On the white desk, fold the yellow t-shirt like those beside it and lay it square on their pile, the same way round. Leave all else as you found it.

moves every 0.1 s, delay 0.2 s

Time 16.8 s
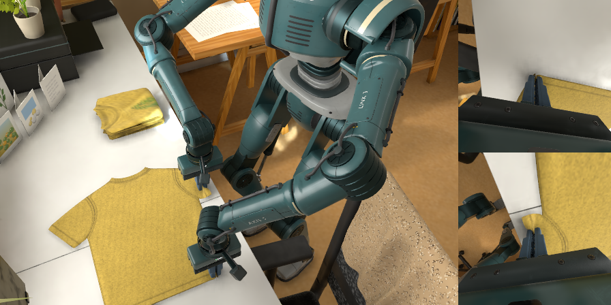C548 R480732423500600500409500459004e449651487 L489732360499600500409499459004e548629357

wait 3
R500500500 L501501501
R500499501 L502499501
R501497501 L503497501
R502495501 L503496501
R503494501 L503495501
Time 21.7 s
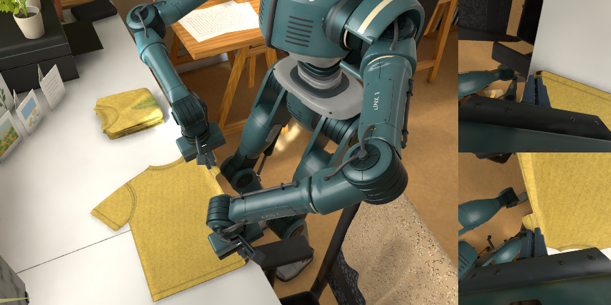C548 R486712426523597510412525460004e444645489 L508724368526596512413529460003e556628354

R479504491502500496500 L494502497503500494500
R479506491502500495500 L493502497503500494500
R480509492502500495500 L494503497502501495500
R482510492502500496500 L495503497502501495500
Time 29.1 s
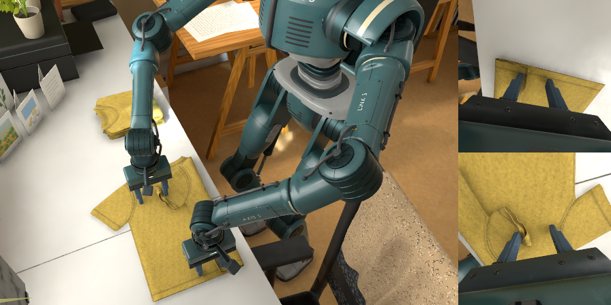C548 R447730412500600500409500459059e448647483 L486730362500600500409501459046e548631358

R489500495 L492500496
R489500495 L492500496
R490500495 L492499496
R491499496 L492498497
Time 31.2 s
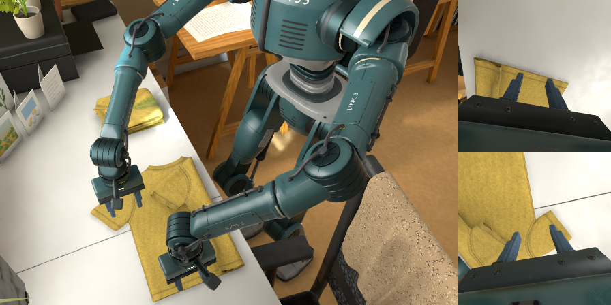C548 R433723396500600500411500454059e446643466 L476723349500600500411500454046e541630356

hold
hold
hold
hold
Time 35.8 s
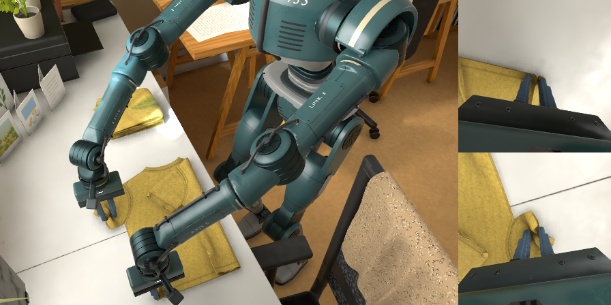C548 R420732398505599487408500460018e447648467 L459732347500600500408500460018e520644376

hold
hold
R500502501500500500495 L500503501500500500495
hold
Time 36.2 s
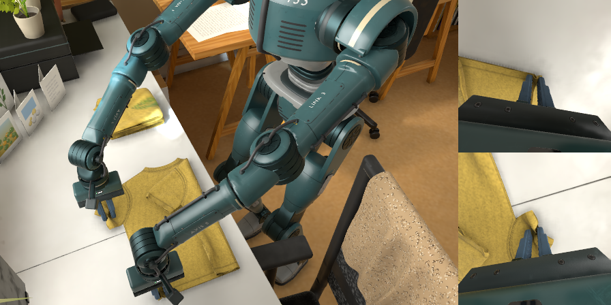C548 R420732398506599487408500460013e448648467 L459732347500600500408500460012e520644376

R500502501500500500503 L501503500500501500503
hold
R500502500500500500495 L501503500500500500495
hold
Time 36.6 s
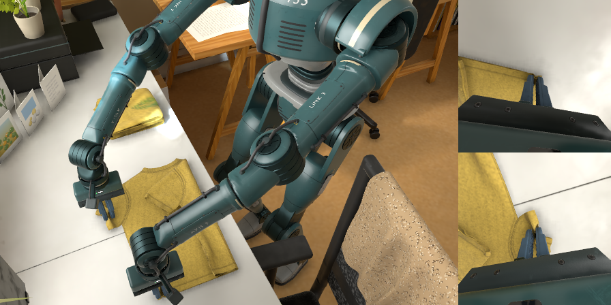C548 R420732398506599487408500460008e447648467 L459732347500600500408500460007e520644376

hold
hold
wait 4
R500498500500500501500 L501501500
R500494500500500502500 L501500500
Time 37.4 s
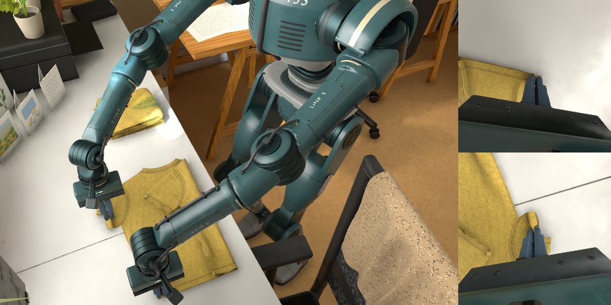C548 R420732398506599487408500460003e447648467 L459732347500600500408500460004e521644375

R500490501500500503500 L501499500
R502487501500500503500 L501497500
R504486502500500503500 L502495500500500501500
R506486502499500504500 L502495501499500502500
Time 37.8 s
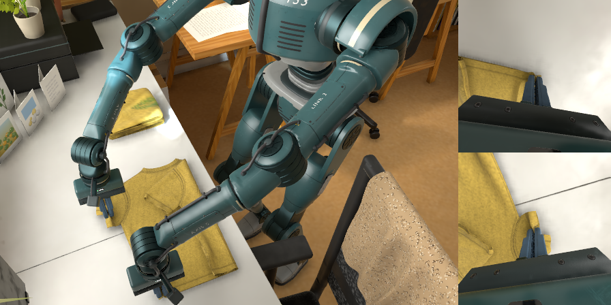C548 R420729398502599487408497460003e444647470 L459731348500600500408500460003e521643374

R507485503499500504500 L502495501499500503500
R509485504500501504500 L502495501499500504500
R511485505500501504500 L503494501499500504500e513487486
R513485505499500504500 L505495502498500504500
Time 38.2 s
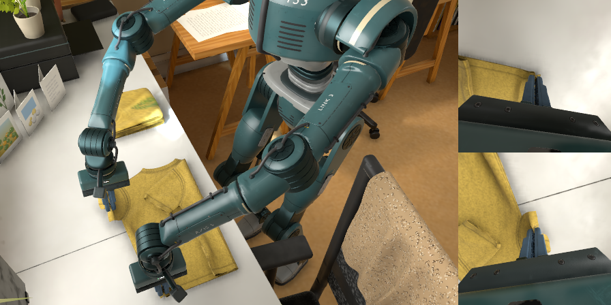C548 R423722399497599486409491461003e438643476 L460729348497600498408496460003e525640369

R514486506499500504500 L505495502498500504500
R516487507499500505500 L505495503498500504500
R519489508500500505500 L506495502498500504500
R520490509500501505500 L507496503498500505500
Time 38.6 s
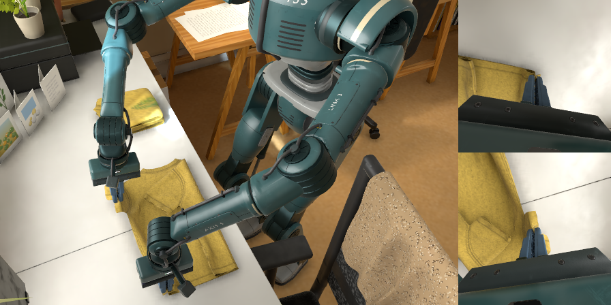C548 R429716402490598485409485461003e434638481 L462727349491599496409490461003e531635363

R521493509499501505500 L506496503499500505500
R522495509499500505500 L507497503499500504500
R522497509500500505500 L507498503498500504500
R521499509500501505500 L507499503498500505500
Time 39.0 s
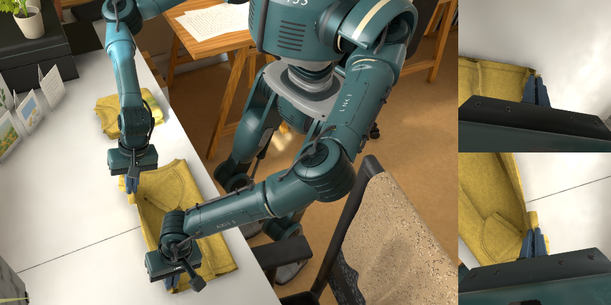C548 R438712406482597484410477462003e431636484 L465725350484598493410482461003e537632358

R521502508499501505500 L506500503498500505500
R521504509499500505500 L507501503498500504500
R520507509500500505500 L506501503498500504500
R518509508500500505500 L505502503498500505500
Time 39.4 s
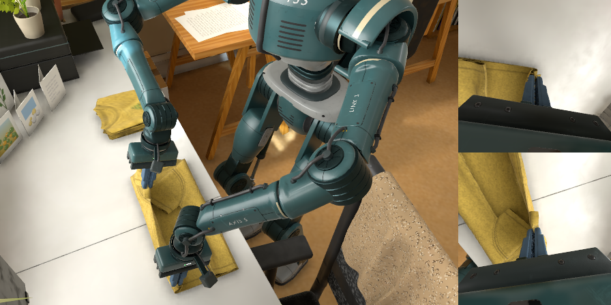C548 R448712409475595483412470463003e431636484 L468725351477597490411475462003e543630355

R516511507500500505500 L505503502498500505500
R514511505499500504500 L505503502498500504500
R512512505499500504500 L504503501498500504500e504499498
R510513504499501504500 L503504501499500504500
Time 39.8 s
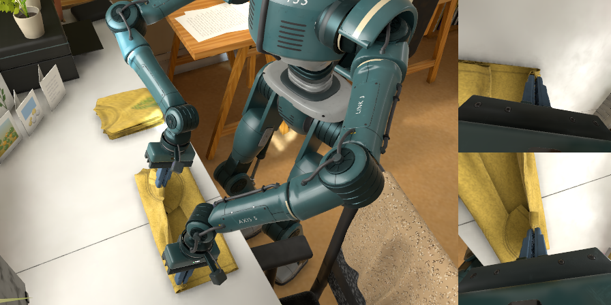C548 R455716413468593483414463463003e433639482 L470726352471595487413468463003e547629353

R508513504499501504500 L502504501499500503500
R506513503500500504500 L502504502499500503500
R504512502500500504500 L501503501498500503500
R503512501499500504500 L501504500498500503500
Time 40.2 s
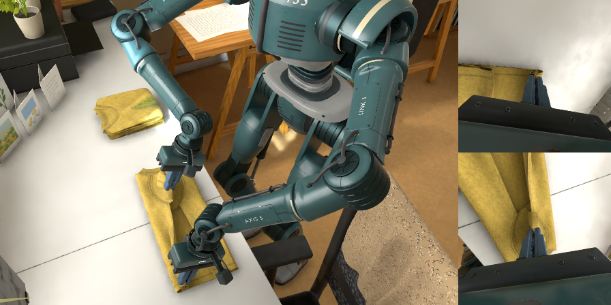C548 R459722415462591482416458465003e436643480 L471727353466593486415463463003e549629353

R502511501499500503500 L500504500499500503500
R501509501500500502500 L500503500
R500506500 L500501500499500501500
R500502500 L500500500499500501500
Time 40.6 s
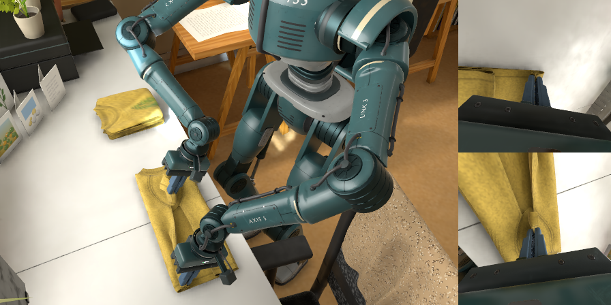C548 R460726415458589481419454465003e439647478 L472729353462591484416459464003e551631353

hold
hold
R497500499 L498501499
R494500497 L496501498
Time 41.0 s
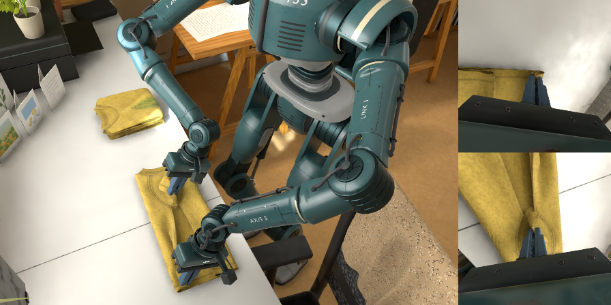C548 R460727415457589481419453465003e439648477 L472729353461591483417458464003e551632353

R494500497 L496500498
R495500498500500500510 L497500498500500500510
R497499499500500501505 L498499498500499500504
R499499500500500501505 L499499499500500500508
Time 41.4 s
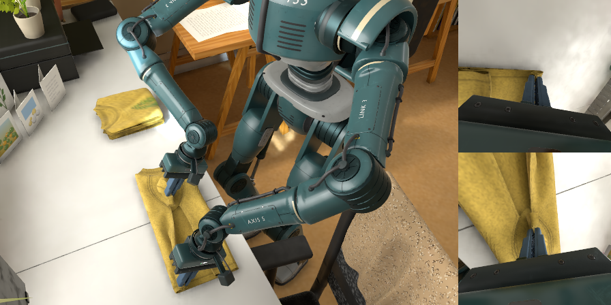C548 R458727414457589481419454465004e439647478 L470729352461591483417458464003e550632353

R501498500500500500500 L500498500
R502497500500500500513 L501497501500500500515
R502497500 L502497501
R502497501500500500508 L502497500500500500508
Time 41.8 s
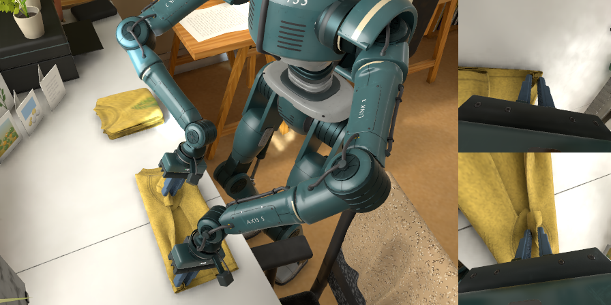C548 R458727414457588482419453465019e439647478 L470728352461591483417458464018e550631353

R502496501 L502497501
R502497501500500500506 L502496502500500500507
R503497501 L503497502
R503497502500500500506 L504497501500500500506
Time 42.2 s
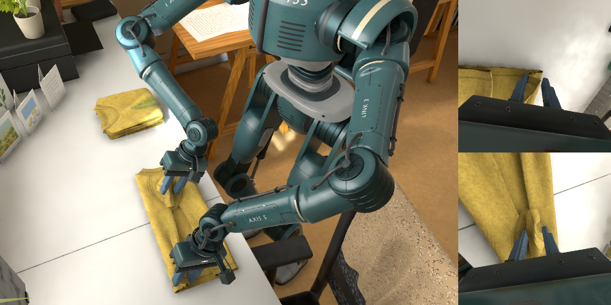C548 R459725414457588482419453465034e439646477 L471727353461591483417458464034e551631352

R504497502 L504497501
R503498502 L503498501
R502499501 L502499501
hold
